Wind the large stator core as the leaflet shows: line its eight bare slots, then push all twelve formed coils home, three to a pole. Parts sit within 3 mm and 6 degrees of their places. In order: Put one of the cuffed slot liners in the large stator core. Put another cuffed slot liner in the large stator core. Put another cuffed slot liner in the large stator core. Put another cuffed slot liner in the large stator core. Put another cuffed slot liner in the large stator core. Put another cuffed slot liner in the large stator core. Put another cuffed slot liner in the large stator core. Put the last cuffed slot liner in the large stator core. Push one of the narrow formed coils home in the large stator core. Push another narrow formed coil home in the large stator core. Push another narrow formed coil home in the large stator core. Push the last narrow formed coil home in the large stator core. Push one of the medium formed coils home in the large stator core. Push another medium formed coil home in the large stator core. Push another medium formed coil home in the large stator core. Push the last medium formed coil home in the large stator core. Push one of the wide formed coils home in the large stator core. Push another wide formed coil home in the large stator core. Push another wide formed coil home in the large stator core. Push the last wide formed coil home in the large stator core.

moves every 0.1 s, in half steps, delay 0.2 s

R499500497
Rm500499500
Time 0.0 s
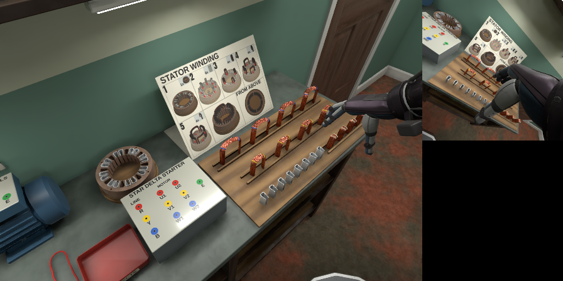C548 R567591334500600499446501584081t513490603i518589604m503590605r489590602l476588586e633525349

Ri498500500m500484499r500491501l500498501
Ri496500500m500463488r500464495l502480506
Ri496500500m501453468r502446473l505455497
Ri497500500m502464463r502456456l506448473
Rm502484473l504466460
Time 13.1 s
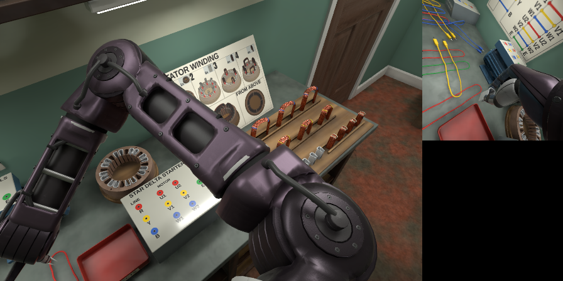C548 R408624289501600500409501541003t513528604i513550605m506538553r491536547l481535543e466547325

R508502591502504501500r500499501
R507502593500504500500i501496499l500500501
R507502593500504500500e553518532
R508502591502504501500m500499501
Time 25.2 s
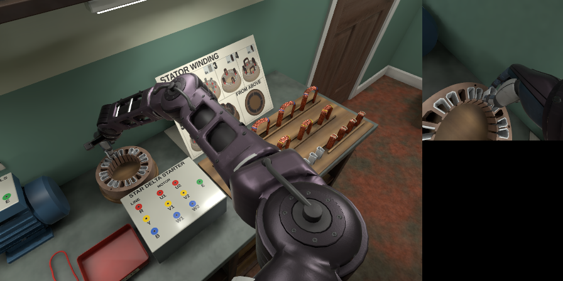C548 R412645374498599489428506569003t512527605i513550605m506536557r492535551l482534546e486570340

R501498498
hold
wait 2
R502500497
R502502497
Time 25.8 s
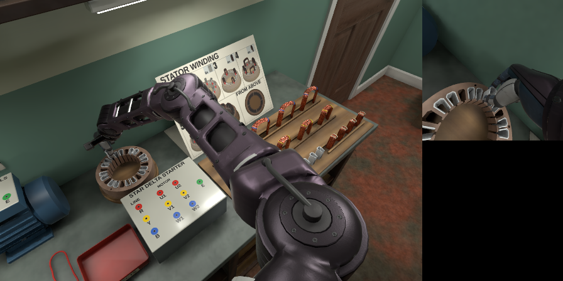C548 R412645374498599489428506569003t512527605i513549605m506536557r492535551l482534546e486570339

R501504498
R499506497
hold
R501504498
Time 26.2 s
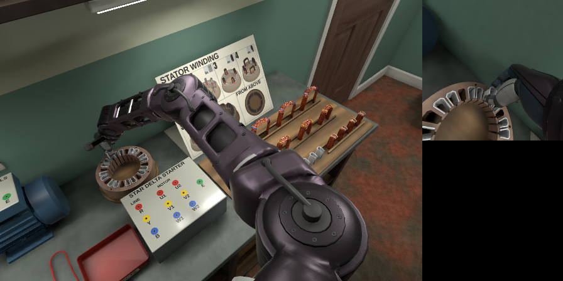C548 R412646374498599489428506569003t512527605i513549605m506536557r492535551l482534546e485571339

hold
hold
hold
Rt500503499i500498499
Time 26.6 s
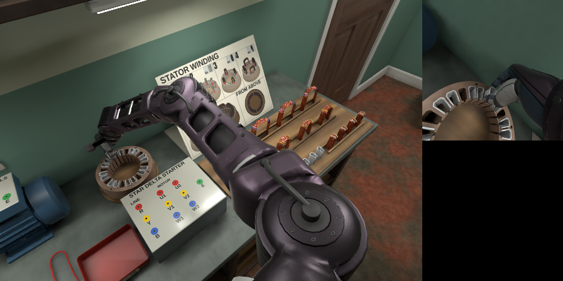C548 R412647374498599489428506569003t512527605i513549605m506536557r492535551l482534546e485572339

Rt500501500i500499500
Rt500498500i500502500
Rt500496500i500504500
Rt500489499i500511500m500500501r500500501l500500501
Rt500488499m500499503r500499502
Rt500490499r500499503
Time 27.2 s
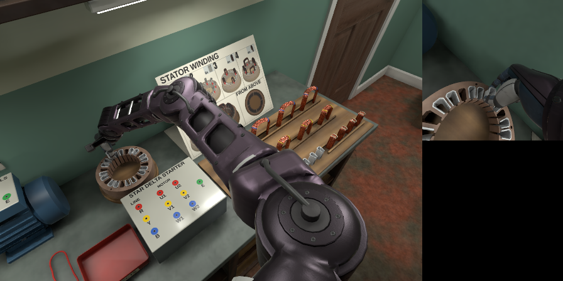C548 R412647374498599489428506569006t512525605i513551605m506537557r492535551l482534546e485572339

Rt500497500i499503500m500500504r500499503l500500501
Rt500501500l500500501
Rt501503501r500500502l500500501
Rt500502500l500500501
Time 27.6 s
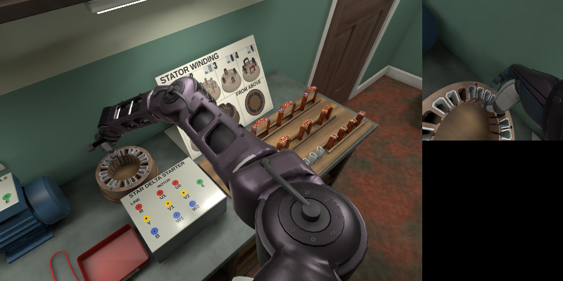C548 R412647374498599489428506569022t512514604i513561605m506536560r492534553l482534547e485572339

Rl500500501
Rl500499502
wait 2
R502474497
R506452494500498500500
R533444485502492501500e550450525
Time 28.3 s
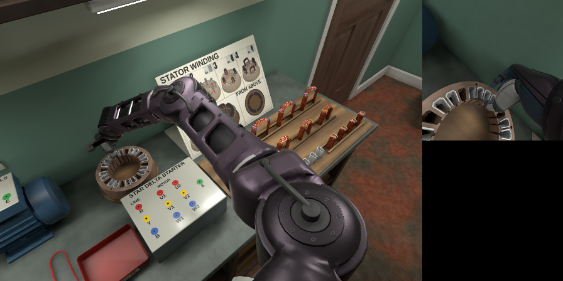C548 R412647374498599489428506569020t512517604i512561605m506536562r492534555l482533550e485572339

R560450473506484501500
R579458466507478500500
R586466461508476498500
R586468461508476498500e609490517
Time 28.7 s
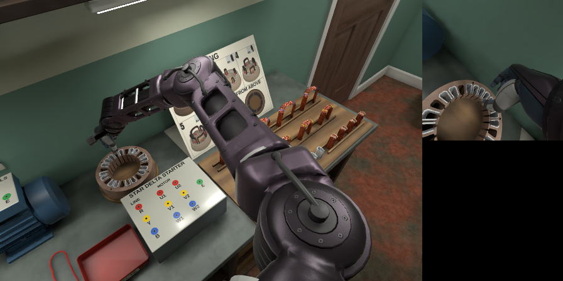C548 R418637372498600491424504565020t512517604i512561605m506536562r492534555l482533550e495563344

R585470460508474498500
R590478463505472499500
R593486465503470499500
R598496468501468498500
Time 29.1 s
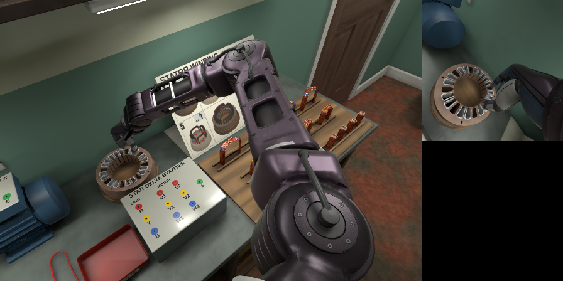C548 R436630365500600498414501551020t512517604i512561605m506536562r492534555l482533550e517559348

R600500474501466498500
R598500477498464499500
R597498479498462499500
R596496481498464499500e592524455
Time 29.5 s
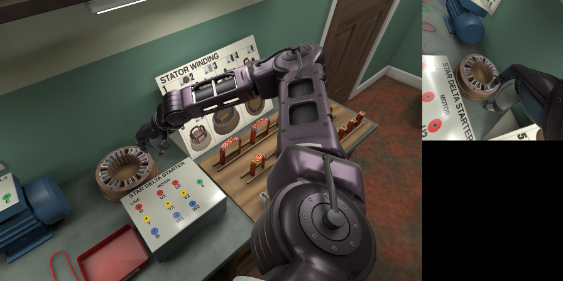C548 R456628359500600500405500531020t512517604i512561605m506536562r492534555l482533550e540561345

R598498480498464499500
R597498479500464500500
R597498479500464500500
R594500480498464499500e561524446
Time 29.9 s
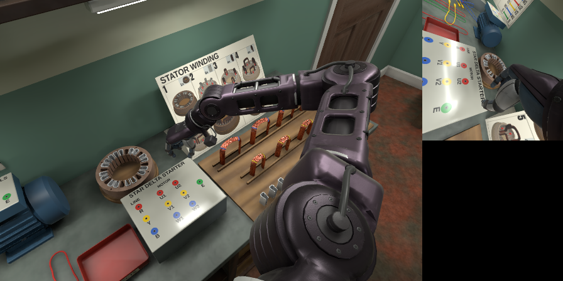C548 R476628355500600500400500505020t512517604i512561605m506536562r492534555l482533550e560566336

R592502479498464499500
R590508475498464499500t501505500i501496500m500500499r500500499l500500499
R590516470499464497500t500502500i500498500m500500501r500500501l500500501
R588524467499466497500t500504500i500497500m499500500r500500499l501500500e536516452
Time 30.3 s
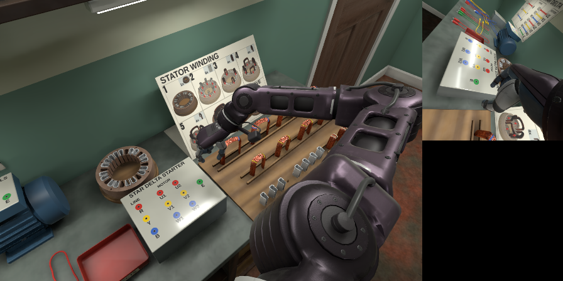C548 R496627351500600500402500479020t512517604i512561605m506536562r492534555l482533550e574571324

R584532464500468500500t500501500m500500501r500500501l500500501
R585536460500468500500t500503500i500497500m500501500r500500499l500500499e530500458
R583540459499468497500t500501500i500499500r500500501l500499500e525484466
R566544465499476497500t500503500i500497500r500500499
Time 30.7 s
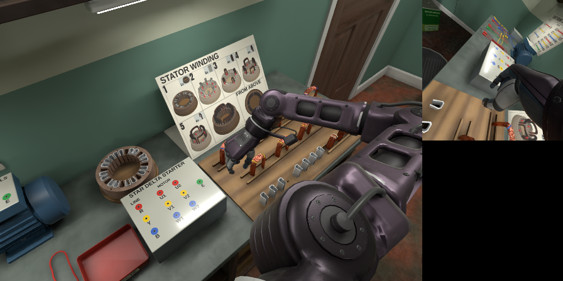C548 R514632344500600500410500456015t513520604i513559605m505536562r492534555l482533550e582574313

R545550471498484499500t500499500i500501500r500500501l500500501
R526548480498492499500t500504499i500496499m500500499r500500499l500501499
R512538488t500499500i500501500m500500501r500500501l500501500
R501522494
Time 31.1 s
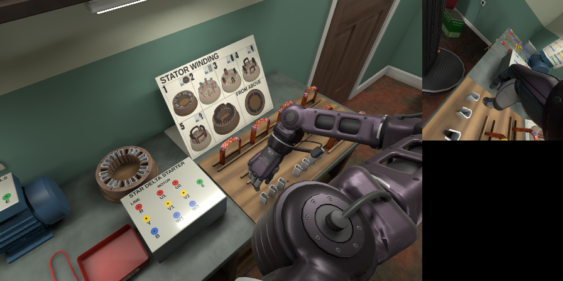C548 R528642337500600500419500441012t513522604i513557605m506537562r492534555l482532550e586573307

Ri500502501
R498500499
Rl500499500
Rr500500499
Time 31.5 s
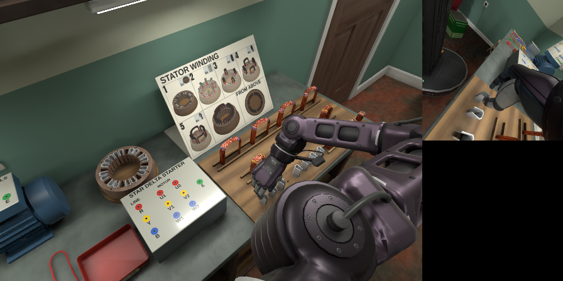C548 R530647335500600500420500440013t513521604i513558605m506537563r492534556l482533550e586574306

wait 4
R496500500
hold
R496500500
hold
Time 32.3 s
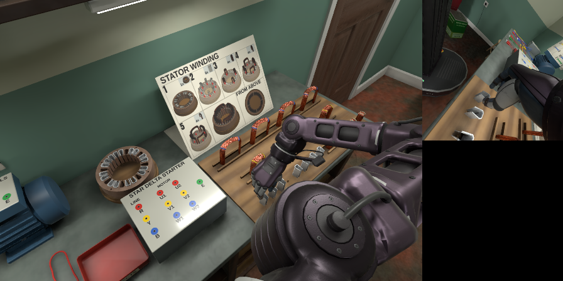C548 R530647335500600500420500440013t513521604i513558605m506537563r492534555l482532550e586574307

hold
R497504501
R496510502
R496514502
R497516501
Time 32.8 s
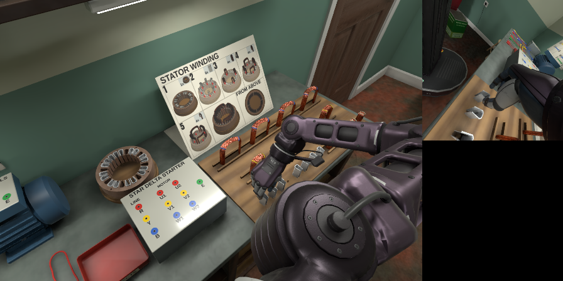C548 R530648336500600500420500440013t513521604i513558605m506537563r492534555l482532550e586575307

R498516499
R498514499
R497510498
R497506498
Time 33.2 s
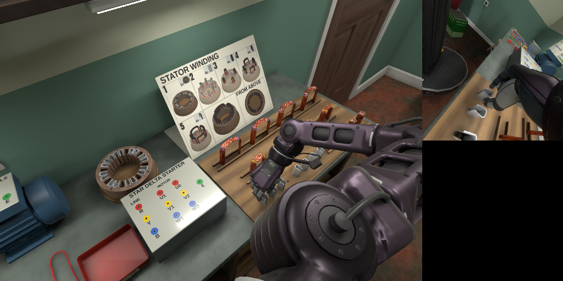C548 R530651336500600499420500440013t513521604i513558605m506537563r492534555l482532550e585576308

hold
hold
Rt500504500i500495500
hold
Rt500504500i500494500
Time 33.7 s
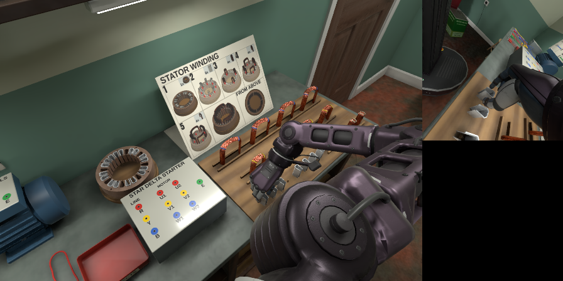C548 R530653336500600500420500440013t513521604i513558605m506537563r492534555l482532550e584577308

Rt500504500i501494500
Ri501494500
Rt500503500i501494500
Rt500501500i500497499
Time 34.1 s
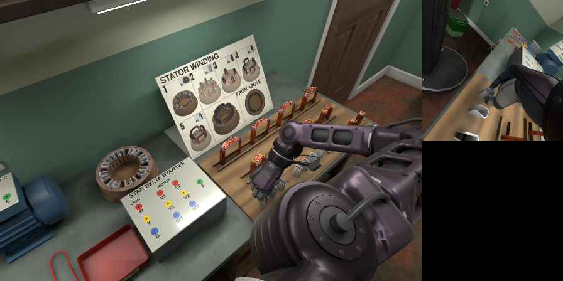C548 R530653336500600500420500440006t513526604i513551606m506537563r492534555l482532550e584577308

Rt500505499i500494498m500500498r500500499l500501499
Rt501506498m500500497r500500498l501500498
Rt501508498i501494498r500500497
Rm500500497l501500498
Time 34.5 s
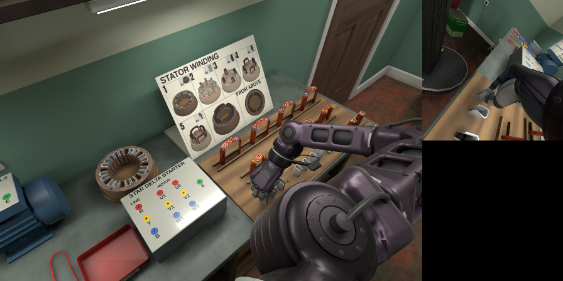C548 R530653336500600500420500440004t513526605i513548606m506537563r492534555l482532550e584577308

Rm500500497r500500498l500500498
Rt500506498r500500498
R498498499m500500497l500501498
R498482499
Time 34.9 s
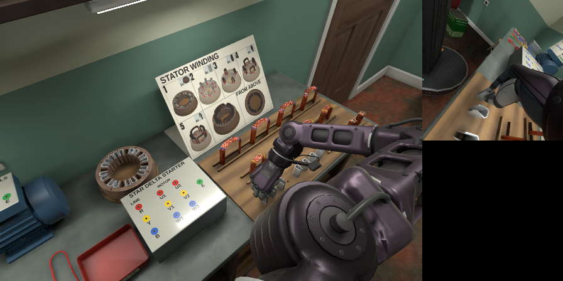C548 R530653336500600500420500440002t513528604i513548605m506537559r492534552l483533547e584577308

R496462500
R486444503501502498500r500501499
R476434509501506498500
R465432516500510500500
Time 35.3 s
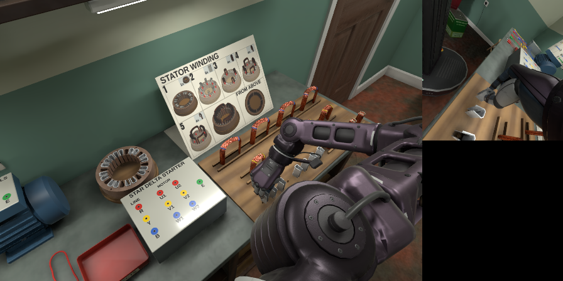C548 R530649336500600500420500440002t513528604i513548605m506537556r492533551l482534545e585575308

R454436522500512500500
R447444526500514500500e485494526
R440454529502512501500
R431468533502512501500
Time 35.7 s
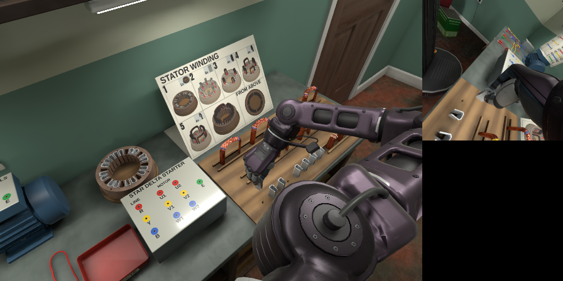C548 R524637339501600500417501444002t513528604i513548605m506537556r492534550l482534545e585570310

R422480532500512500500
R419486533500512500500
R420486531500512500500
R421484530502512501500e451496550
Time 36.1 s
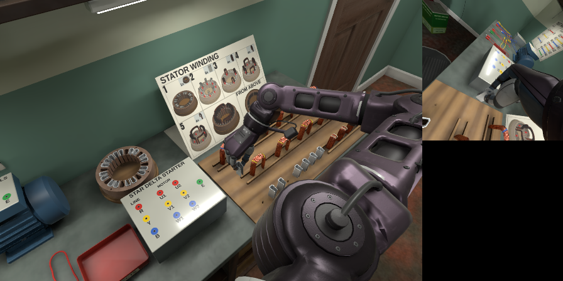C548 R510628346501600500412501453002t513528604i513548605m506537556r492534550l482534545e579568319

R421484530502510501500
R421488530500510500500
R419492530499510502500
R420496529501508503500
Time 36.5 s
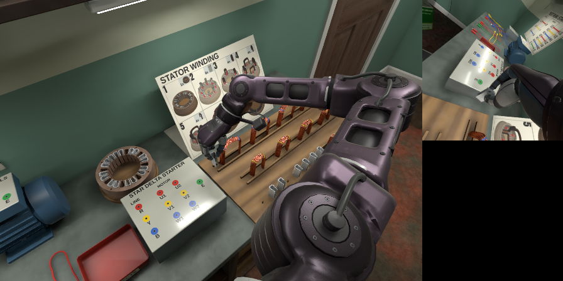C548 R493625353501600500408501460002t513528604i513547605m506537556r492534550l482534545e568567330

R422494528502508501500
R422496528500510500500
R420498529499510502500
R421498527501508503500e425482527
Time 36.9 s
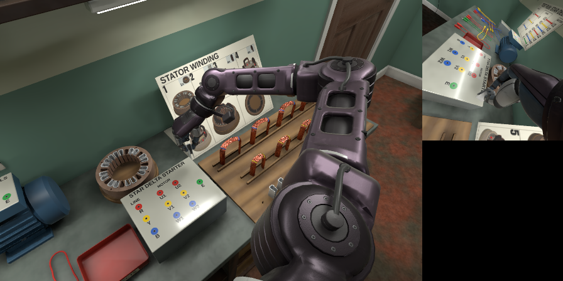C548 R477623360501600500406500466002t513528604i513547605m506537556r492534550l482534545e554564339

R422498525502508501500
R422498525502508501500
R421498527501510503500
R422496528499510502500e419492510
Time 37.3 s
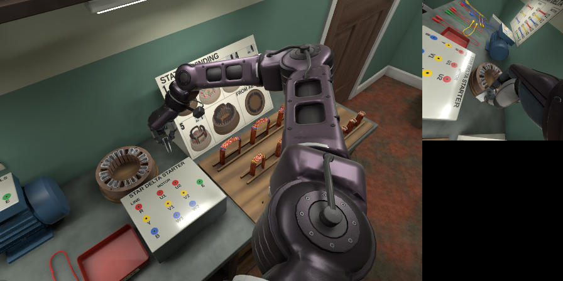C548 R462623365500600499404500472002t513528604i513547605m506537556r492534550l482534545e538560345

R422496528499508502500
R421496527502508501500
R422496525502508501500
R426494526502508501500
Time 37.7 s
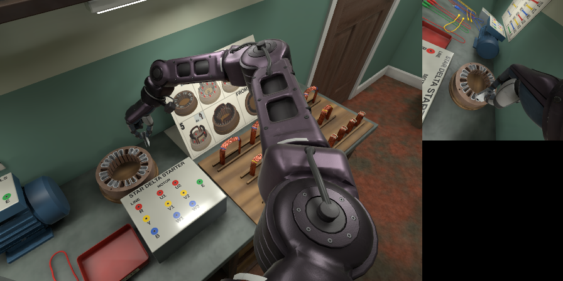C548 R443623372499600497402499479002t513528604i513547605m506537556r492534550l482534545e520559348

R433496525502508501500
R449498518502506501500
R465498512502504501500t502506499r500501499
R485498505
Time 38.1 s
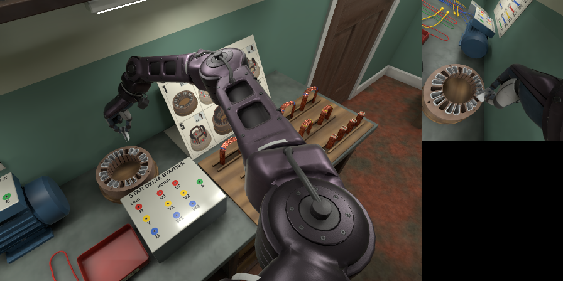C548 R427622378499600498401498484002t513528604i513547605m506537556r492534550l482534545e502562346

R497498501
hold
hold
hold
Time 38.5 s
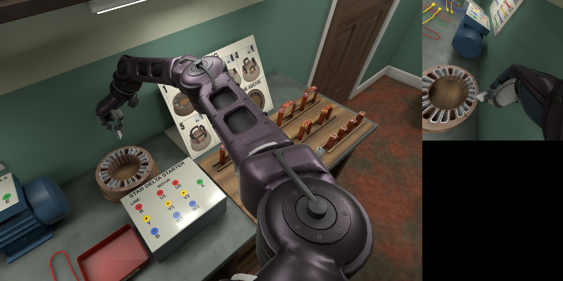C548 R422622380498600498401498486002t514528604i513547605m506537556r492535549l482534545e495564344

hold
R503496495
R505496496
hold
R502498497
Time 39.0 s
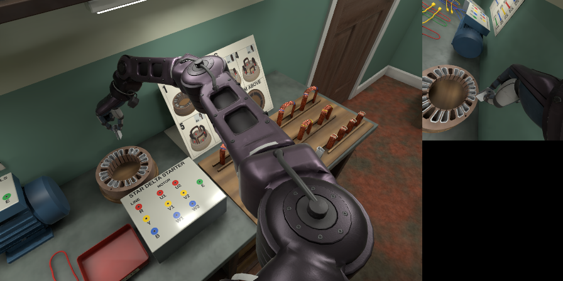C548 R423622380498600498401498486002t514528604i513547605m506537556r492535549l482534545e495564344

Rt500506498
hold
R502502497
R502514497e500518500
R501530498e498532499
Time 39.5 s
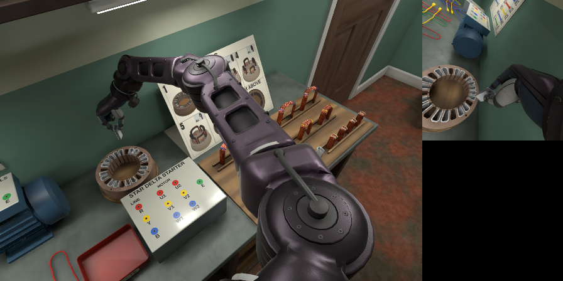C548 R423622380498600498401498486002t513528604i513547605m506537556r492535549l482534545e496564344

R499544497e498544499
R499550497e498550499
R500548496e500552500
R502538497e502544501
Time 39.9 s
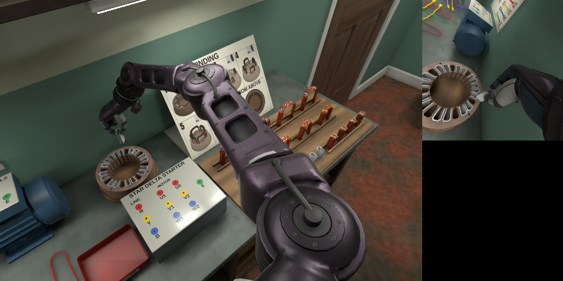C548 R423628380498600498401498486002t513528604i513547605m506537556r492535549l482534545e496570344

R502522497e503532502
hold
hold
hold
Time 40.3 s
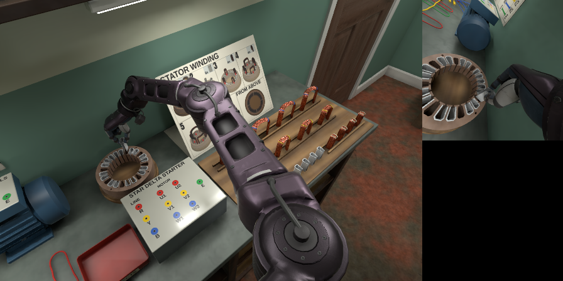C548 R423637380498600498401498486002t513528604i513547605m506537556r492535549l482534545e496579344

hold
hold
hold
hold
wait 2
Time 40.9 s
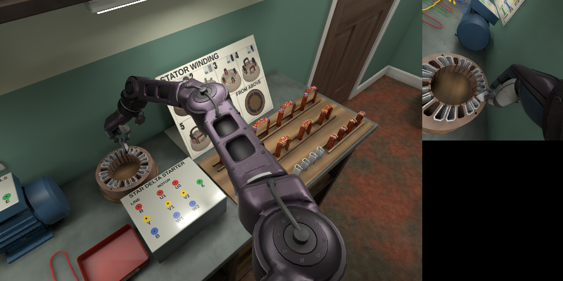C548 R423637380498600498401498486002t513528604i513547605m506537556r492535549l482534545e496579344

hold
R501502498501502503500t499506498
R499504497501504505500
R499504497503504507500
R501504498504504505500
R499506497502502504500
R499510497502502504500
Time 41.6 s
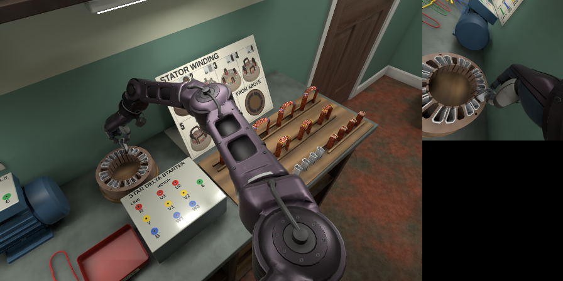C548 R423638380495600499401495488002t512528604i513547605m506537556r492535549l482534545e498580345

hold
hold
hold
hold
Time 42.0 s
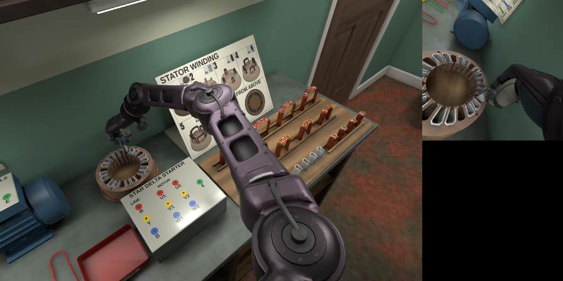C548 R422640380493600501401493490002t512528604i513547605m506537556r492535549l482534545e499581345

Rt502506499
hold
hold
R502498497500506500500
R502498497498510499500
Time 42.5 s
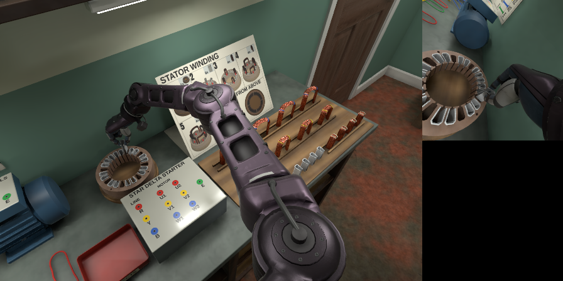C548 R422639380493600501401493490002t513528604i513547605m506537556r492535549l482534545e499580345

R502498497497512501500
R502498497499512502500
R502498497500508500500
R502498497
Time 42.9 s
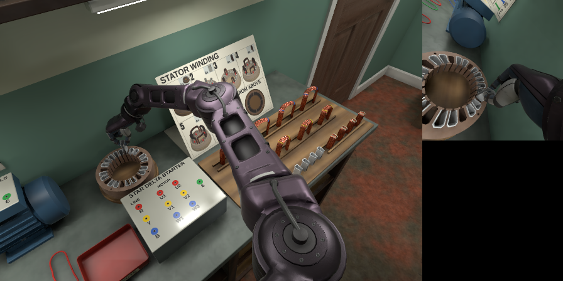C548 R423639380493600500400493496002t513528604i513547605m506537556r492535549l482534545e501580345

hold
hold
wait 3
R500498496506498501500
R500496493516494500500
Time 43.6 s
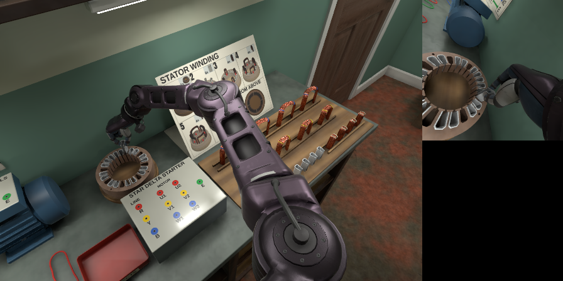C548 R423639380493600500400493499002t513528604i513547605m506537556r492535549l482534545e502579346

R501494491523492500500
R501496491525496501500e516476505
R502498492520498502500
R501502494
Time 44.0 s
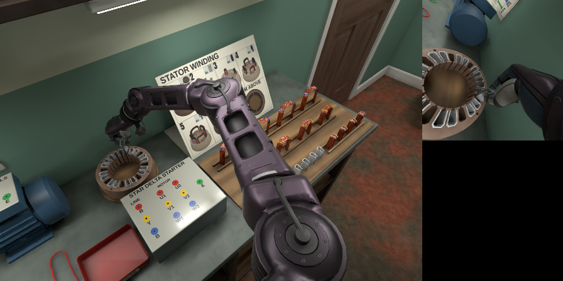C548 R423639379493599510400493495002t513528604i513547605m506537556r492535549l482534545e504577346

hold
R500504496
hold
R501500494
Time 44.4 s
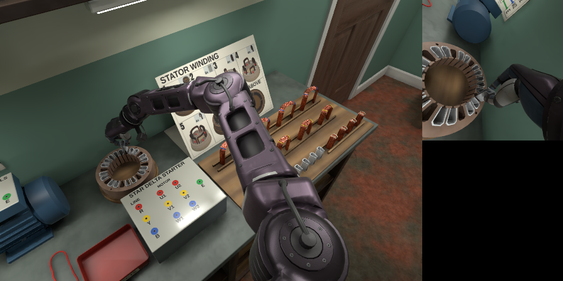C548 R423639379492598518400493493002t513528604i513547605m506537556r492535549l482534545e505575346

R501498494
R501498494
R500500496497500501500
R501502498494500499500
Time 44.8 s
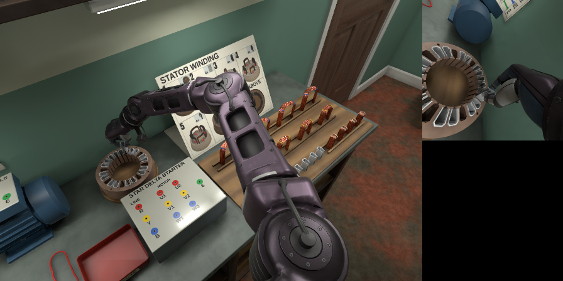C548 R423640379492598518400493493002t513528604i513547605m506537556r492535549l482534545e505575346

R501502503489502498500
R500504504485502498500
R499504506485500498500
R499506506485500498500
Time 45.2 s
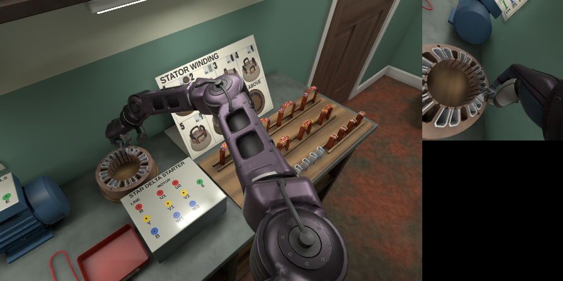C548 R423640379492599514400493494002t513528604i513547605m506537556r492535549l482534545e504576346

R500508504488500500500
R501508503493500500500
R500508500496500500500
R499508497
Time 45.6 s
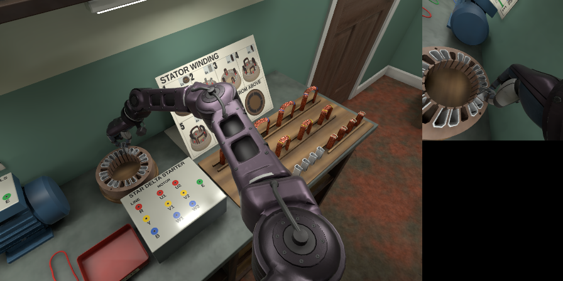C548 R422642380493600504400494495002t513528604i513547605m506537556r492535549l482534545e500581345

R499506497
R501508498
R501508498
R501508498t500506498i501495499
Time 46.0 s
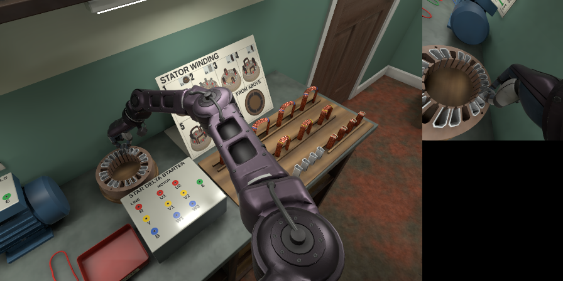C548 R422644380493600501400494495002t513528604i513547605m506537556r492535549l482534545e499582345

hold
R501502498
hold
hold
